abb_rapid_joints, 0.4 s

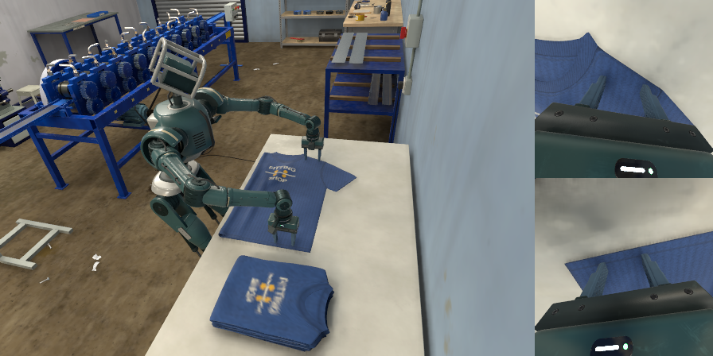R joints 86 42 -104 69 -86 74 -63, 558 -309 824, -1 1 -100, -100 1 1, 60. L joints 71 41 -76 68 76 -86 -65, 561 311 820, -1 1 -100, 100 0 -1, 60. Torso joints 360. Base. Camera 823 -1233 1817, -26 77 -58, 96 27 -7
T_ROB_R: MoveAbsJ [86.3,41.9,-103.8,68.7,-86.0,74.0,-63.0], vmax, fine, tool0;
T_ROB_R: g_MoveTo 59.5;
T_ROB_L: MoveAbsJ [70.7,41.2,-76.2,67.5,76.0,-85.9,-64.6], vmax, fine, tool0;
T_ROB_L: g_MoveTo 59.9;
Set_torso [359.6];
Set_base [0.0,0.0,0.0];

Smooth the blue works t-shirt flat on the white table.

T_ROB_R: MoveAbsJ [86.4,41.8,-103.8,68.7,-86.0,74.2,-62.9], vmax, fine, tool0;
